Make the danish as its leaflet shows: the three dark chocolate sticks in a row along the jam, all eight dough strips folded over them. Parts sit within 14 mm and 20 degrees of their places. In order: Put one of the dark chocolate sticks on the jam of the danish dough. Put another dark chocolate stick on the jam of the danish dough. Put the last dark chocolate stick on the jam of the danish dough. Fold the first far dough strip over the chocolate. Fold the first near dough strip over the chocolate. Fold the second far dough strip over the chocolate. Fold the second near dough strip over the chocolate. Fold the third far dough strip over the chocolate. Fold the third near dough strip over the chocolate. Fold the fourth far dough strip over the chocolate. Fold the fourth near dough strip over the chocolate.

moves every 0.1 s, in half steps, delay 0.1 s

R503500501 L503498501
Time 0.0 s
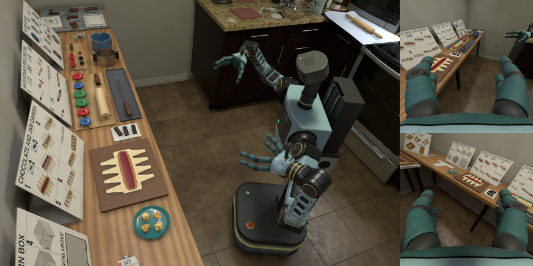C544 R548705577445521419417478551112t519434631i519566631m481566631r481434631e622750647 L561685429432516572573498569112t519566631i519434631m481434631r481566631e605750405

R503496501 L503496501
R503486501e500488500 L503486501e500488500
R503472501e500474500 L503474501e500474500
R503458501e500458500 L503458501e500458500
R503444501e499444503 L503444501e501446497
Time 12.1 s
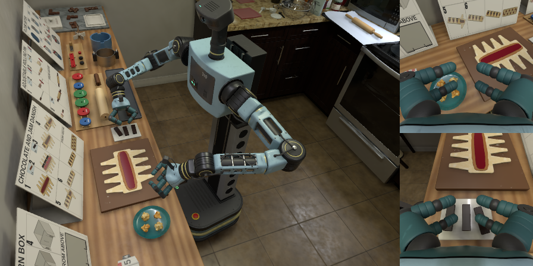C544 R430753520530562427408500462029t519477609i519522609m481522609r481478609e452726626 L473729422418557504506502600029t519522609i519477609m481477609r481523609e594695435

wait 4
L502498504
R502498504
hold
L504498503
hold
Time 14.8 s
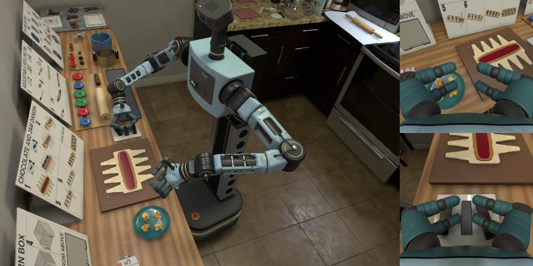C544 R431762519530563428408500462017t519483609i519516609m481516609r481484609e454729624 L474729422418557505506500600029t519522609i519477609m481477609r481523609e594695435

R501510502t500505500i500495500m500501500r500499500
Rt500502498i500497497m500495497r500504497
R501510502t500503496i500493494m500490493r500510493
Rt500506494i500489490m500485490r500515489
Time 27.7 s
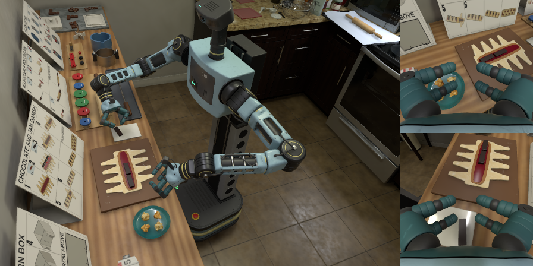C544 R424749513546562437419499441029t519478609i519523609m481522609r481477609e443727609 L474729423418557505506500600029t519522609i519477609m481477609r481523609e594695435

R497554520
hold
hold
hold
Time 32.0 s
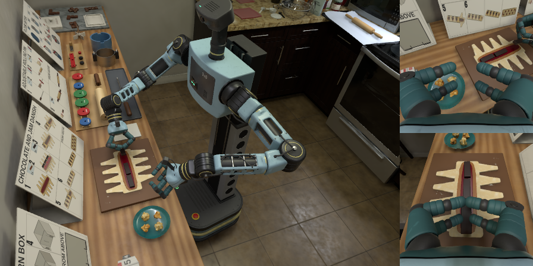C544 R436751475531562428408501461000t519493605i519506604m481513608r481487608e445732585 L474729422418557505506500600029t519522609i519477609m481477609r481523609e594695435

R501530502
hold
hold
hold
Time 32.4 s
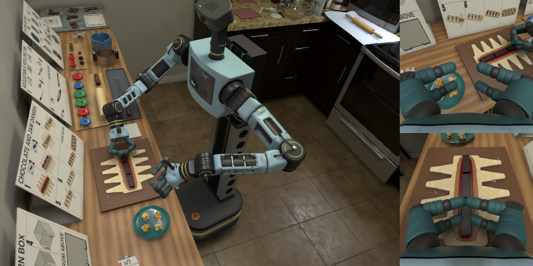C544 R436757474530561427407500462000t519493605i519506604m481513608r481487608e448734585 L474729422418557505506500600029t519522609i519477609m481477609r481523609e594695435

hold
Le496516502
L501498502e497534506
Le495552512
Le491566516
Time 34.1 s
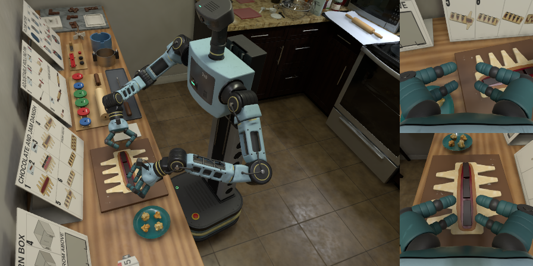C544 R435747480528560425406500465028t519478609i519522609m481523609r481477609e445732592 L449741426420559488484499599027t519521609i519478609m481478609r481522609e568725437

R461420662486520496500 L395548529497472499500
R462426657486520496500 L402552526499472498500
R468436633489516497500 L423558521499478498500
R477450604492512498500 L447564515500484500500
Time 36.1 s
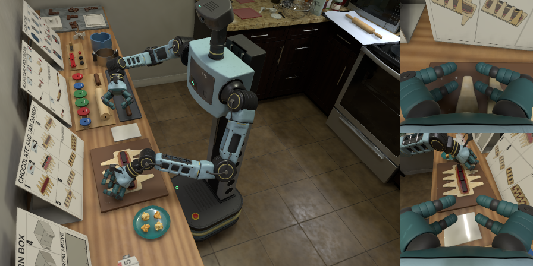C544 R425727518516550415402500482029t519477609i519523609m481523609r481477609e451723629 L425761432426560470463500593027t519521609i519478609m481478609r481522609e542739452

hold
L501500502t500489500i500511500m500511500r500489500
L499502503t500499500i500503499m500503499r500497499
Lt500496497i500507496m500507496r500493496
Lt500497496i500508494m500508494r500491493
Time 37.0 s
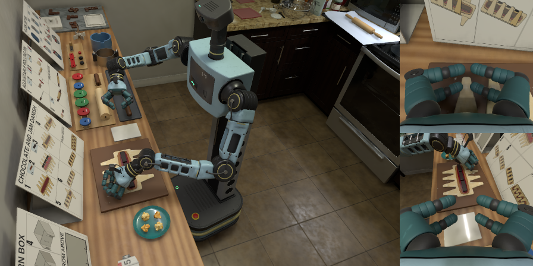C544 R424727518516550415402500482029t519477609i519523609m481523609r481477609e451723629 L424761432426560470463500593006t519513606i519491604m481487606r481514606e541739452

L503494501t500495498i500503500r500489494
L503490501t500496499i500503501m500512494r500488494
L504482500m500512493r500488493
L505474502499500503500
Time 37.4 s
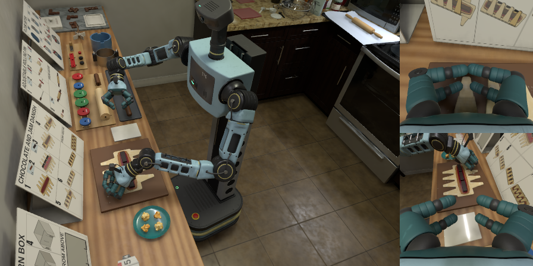C544 R425727518516550415402500482029t519477609i519523609m481523609r481477609e451723629 L424761432426560470463500593000t519508605i519495602m481487608r481514608e541739452

L511466503498500505500t500499499
L516462505498500508500t500499499i500501500m500510493r500489493
L523460508495500512500t500500499i500500501r500490493
L529462512492500515500t500500499i500499501m500509494r500490494
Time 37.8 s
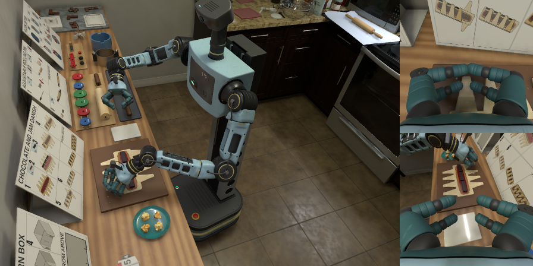C544 R424727518516550415402500482029t519477609i519523609m481523609r481477609e451723629 L425757433425559470463500593000t519508605i519496603m481487608r481514609e543738451

L534468513491500521500t500500499r500491494
L541472517491500525500t500499500
L546478518490500528500e567514514
L550484521488500529500r500490494
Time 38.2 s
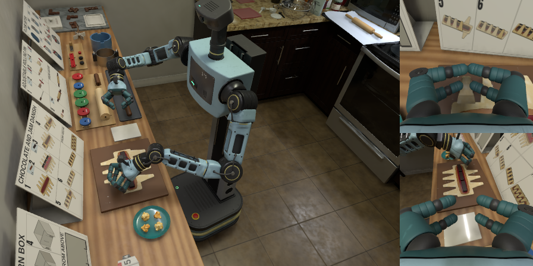C544 R424727518516550415402500482029t519477609i519523609m481523609r481477609e451723629 L430750435419549467463500593000t519509605i519495604m481487609r481513609e549740452

L550492521488500525500t500499499r500490493
L548500522491500521500r500491494
L544508517494500515500t500500499m500509494
L535512515496500509500
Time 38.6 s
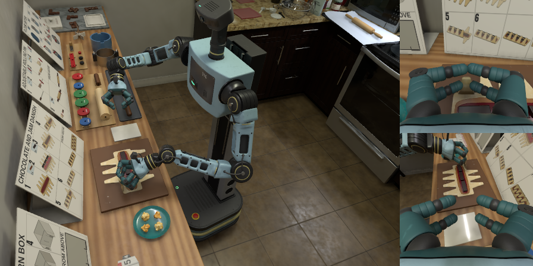C544 R425727518516550415402500482029t519477609i519523609m481523609r481477609e451723628 L437747438413534465463500593000t519508606i519495604m481487609r481513609e561743456

L524512510
hold
Lm500508494
Lt500500501i500499501m500507495r500493495
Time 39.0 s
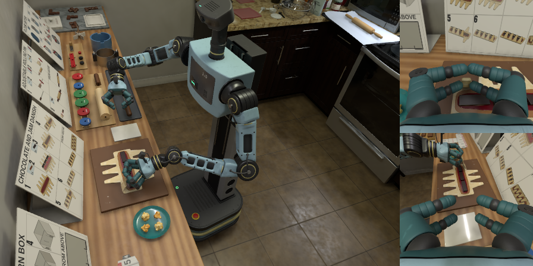C544 R425727518516550415402500482029t519477609i519523609m481523609r481477609e451723628 L442748439412530464463501593000t519509606i519495604m481487609r481513609e566744459

Lt500501501i500498502m500506496r500494496
Lt500503502i500495503m500503498r500497498
L503506501i500495503m500502498r500498498
L506508503t500506502i500492503m500498500r500502500
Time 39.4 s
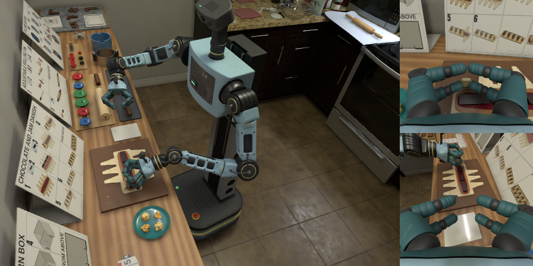C544 R425727518516550415402500482029t519477609i519523609m481523609r481477609e451723628 L442748439412530464463501593002t519510607i519492606m481487609r481513608e566744459

L521506509503500494500t500509502i500489503m500494501r500507501
L543496520509500484500t500509501i500489502m500492501r500508501e527480479
L569492540514500467500r500507501e534472466
L589498563519500456500t500503500e532472467
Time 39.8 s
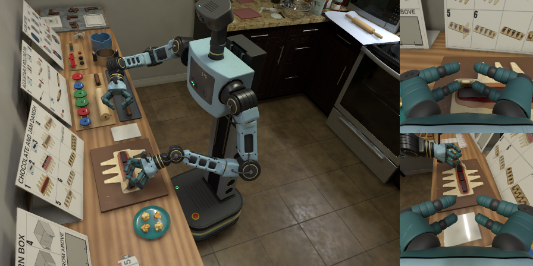C544 R424727518516550415402500482029t519477609i519523609m481523609r481477609e451723628 L446749441413535465463500593022t519519609i519481609m481481609r481519609e568743459

L590520574519500451500e526482481
L578544569517502456500
L557560551512502468500
L535564531507500480500
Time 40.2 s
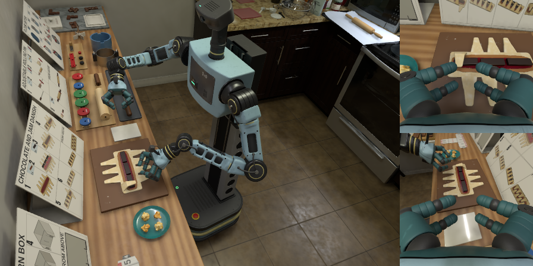C544 R425727518516550415402500482029t519477609i519523609m481523609r481477609e451723628 L459753452424558470463500593026t519521609i519479609m481479609r481521609e573739455

L520554516
hold
hold
L503504501
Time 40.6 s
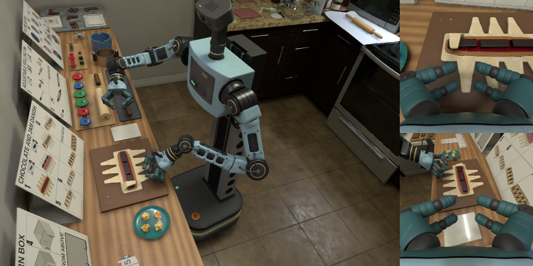C544 R425727518516550415402500482029t519477609i519523609m481523609r481477609e451723628 L462761454428563471463500593027t519521609i519479609m481479609r481521609e576740458

hold
hold
L503500501t500494500i500506500m500506500r500494500
L503502501500502500500t500496500i500503499m500503499r500497499
Lt500497498i500506497m500506497r500494497
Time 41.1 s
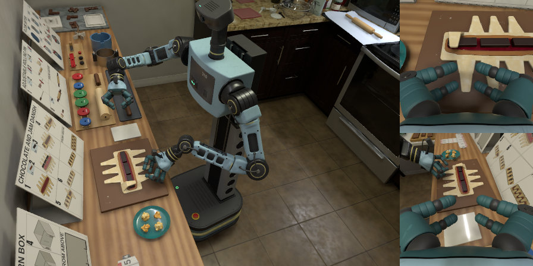C544 R425727518516550415402500482029t519477609i519523609m481523609r481477609e451723628 L462761454428563471463500593022t519519609i519481609m481481609r481519609e576740458

L503502501t500495500i500505500m500505500r500495500
hold
Li500503501m500499501r500496501
L503498501t500496501i500504501r500502501
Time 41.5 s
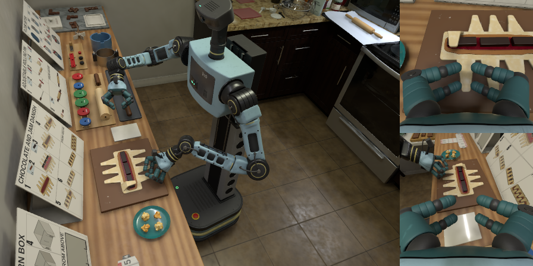C544 R425727518516550415402500482029t519477609i519523609m481523609r481477609e451723628 L463761454428563472463500593012t519513609i519486609m481485609r481515609e577740457

L502496499t500499499i500502498m500503498r500497498
L502494499t500499499i500503498m500506498r500496498
L502488499t500498498i500503498m500507498r500494497
L499482498503500496500r500495498
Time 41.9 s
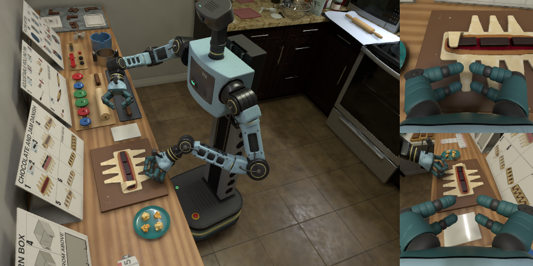C544 R424727518516550415402500482029t519477609i519523609m481523609r481477609e451723628 L463761454428563472463500593007t519511608i519489607m481486608r481514608e577739457

L495478498505500488500
L491476496510498476500i500502499r500495497e440504473
L485476494515500465500m500505497r500494497
L480476493518500454500t500499499i500502498r500494496
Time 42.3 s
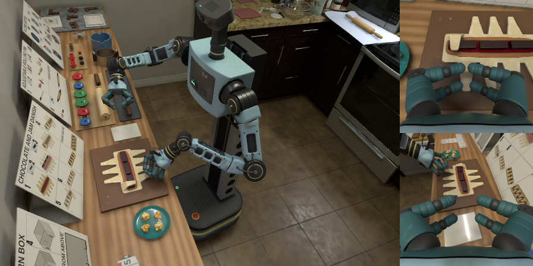C544 R425727518515550415402500482029t519477609i519523609m481523609r481477609e451723628 L462758454433569473463500593002t519510607i519491607m481487609r481513609e573740456

L476478490522500447500i500502499m500506496r500493496
L475480491523500442500t500498499i500502499m500507496
L474484489523500442500i500502499m500508495r500492495
L473488492523502442500t500498499i500502499
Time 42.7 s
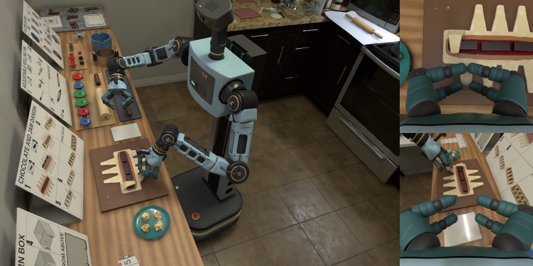C544 R425727518515550415402500482029t519477609i519523609m481523609r481477609e451723628 L459756453452585481462500593000t519509606i519493605m481487609r481513609e554740452

L473492492522502445500m500509494r500491494e380456485
L473496492522502447500m500508495r500492495e393444478
L472498490521500450500t500500499i500501500e405436476
L474500489519500456500t500501500i500499500m500507496r500493496e413434479
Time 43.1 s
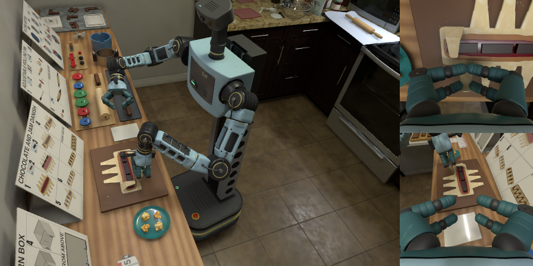C544 R425727518515550415402500482029t519477609i519523609m481523609r481477609e451723628 L456754452481598492463500593000t519507606i519494605m481487608r481513608e535734449

L474502489518498458500r500494496e423430480
L474506489516498462500i500499500e431432485
L474508489512498468500t500499500i500501500m500508496r500493496e437436493
L476508490508500477500i500502499m500509495r500492495e451448497
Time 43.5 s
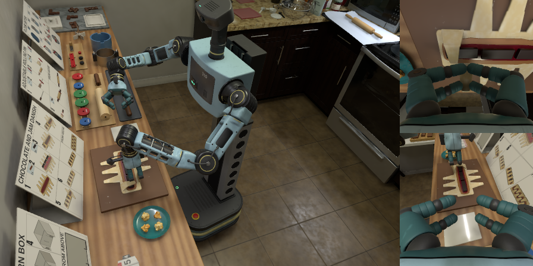C544 R425727518515550415402500482029t519477609i519523609m481523609r481477609e451723628 L451754450508600503463500593000t519508606i519493605m481486608r481513608e521724446

L479508491505500488500i500503499e463462499
L482508492502500495500i500502499e475474500
L485508492i500501499e484480500
L490508494m500508496
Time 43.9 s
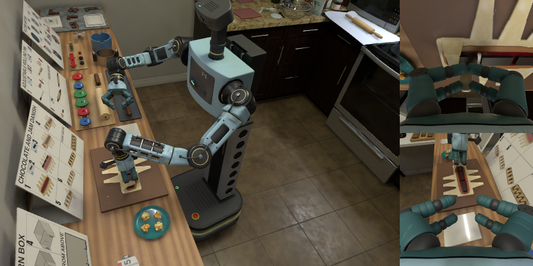C544 R425727518516550415402500482029t519477609i519523609m481523609r481477609e451723629 L448755449517598506464500593000t519508606i519494605m481486608r481513608e514716446

Li500499500r500493496
hold
Lm500507496
hold
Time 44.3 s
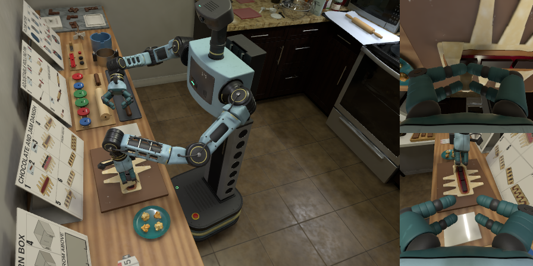C544 R424727518516550415402500482029t519477609i519523609m481523609r481477609e451723629 L447755448517598506463500593000t519508606i519493605m481486608r481513608e513714446

hold
L499506498t500501501i500499501m500506497r500495497
L494506497500500504500t500506502i500494502m500501499r500500499e498492496
L485500492493500517500t500511502i500488503m500494500r500506500e509490484
L474490489489500533500t500513502i500487503m500492501r500509501
L463480486479500550500
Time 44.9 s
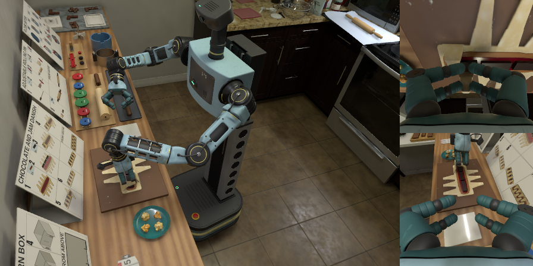C544 R424727518516550415402500482029t519477609i519523609m481523609r481477609e451723629 L445756448515599506463500593008t519513608i519489607m481486608r481513608e513714445

L456476485476500561500
L450480488474500566500
L448484492474500569500
L448492496472500570500
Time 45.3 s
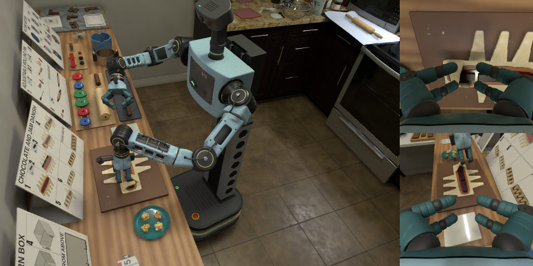C544 R425727518516550415402500482029t519477609i519523609m481523609r481477609e451723629 L438753445486599494463501593026t519522609i519479609m481479609r481521609e520716441

L449494498473500572500
L451498502473500572500
L452504503472502570500
L456520503475502563500
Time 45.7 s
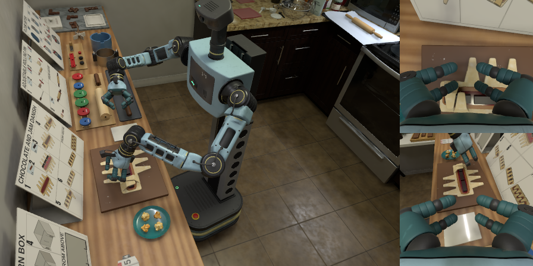C544 R424727518516550415402500482029t519477609i519523609m481523609r481477609e451723629 L428752444451585480462500593027t519522609i519479609m481479609r481522609e529721440

L462538502478502553500
L474552503486502537500
L486556503
L495542503
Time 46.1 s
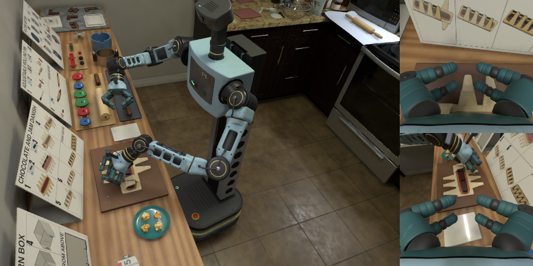C544 R425727518516550415402500482029t519477609i519523609m481523609r481477609e451723629 L421756444428563471463500593027t519522609i519479609m481479609r481522609e535728442

L500526500498500505500
hold
hold
hold
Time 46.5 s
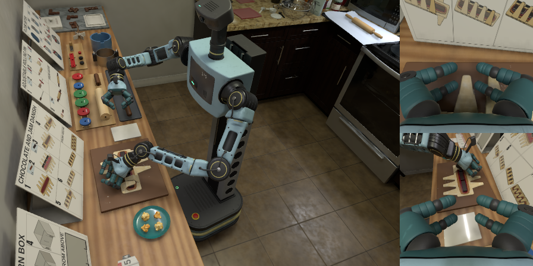C544 R424727518516550415402500482029t519477609i519523609m481523609r481477609e451723629 L420761444425560471463500593027t519522609i519479609m481479609r481522609e536731444

hold
L500500500t500488500i500511500m500511500r500489500
L497500499t500498499i500503499m500503498r500497498
L497502499t500495497i500508496m500509495r500491495
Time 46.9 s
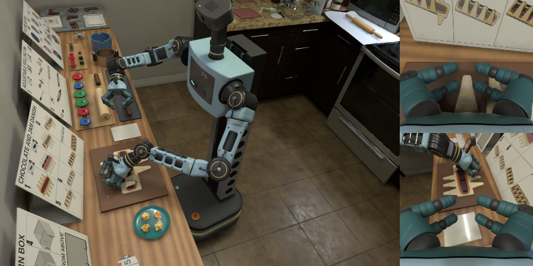C544 R425727518516550415402500482029t519477609i519523609m481523609r481477609e451723629 L420761444425559471463500593024t519520609i519480609m481480609r481520609e536731444

Lt500496495i500509493m500511492r500489492
Lt500493495i500510493m500512492r500488492
L502500499t500494497i500508495m500511493r500488493
L503500501t500495497i500506498m500511494r500489494
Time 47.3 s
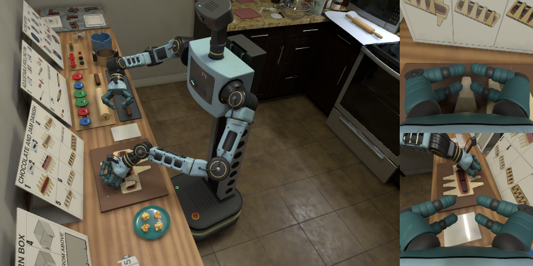C544 R424727518516550415402500482029t519477609i519523609m481523609r481477609e451723629 L419761444425559471463500593007t519513606i519491604m481486606r481514606e536731445

L503498501t500495498i500504500r500488494
L503494501i500503501m500512494
L503490501r500488493
L504482500
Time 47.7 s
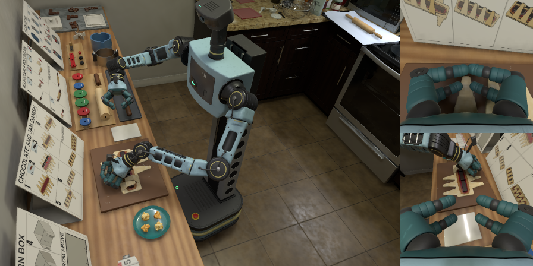C544 R425727518516550415402500482029t519477609i519523609m481523609r481477609e451723629 L419761444425560471463500593000t519509605i519496602m481486608r481514608e535731445

L505474502
L511466503497502504500m500512492
L515462506496502509500i500501500r500488492
L523462508495500512500t500499499e523496488
